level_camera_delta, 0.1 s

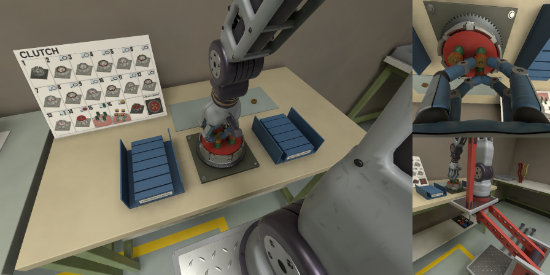R 29 397 365, -9 97 21, -92 0 -39, 17, tips 18 -16 146, 18 16 146, -18 5 141, -18 -4 141. Base. Head -19 49. Camera 1374, 0 76 65, 100 0 0

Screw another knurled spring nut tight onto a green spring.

R505500501500538500485t500536479i500455468m500466474r500534474
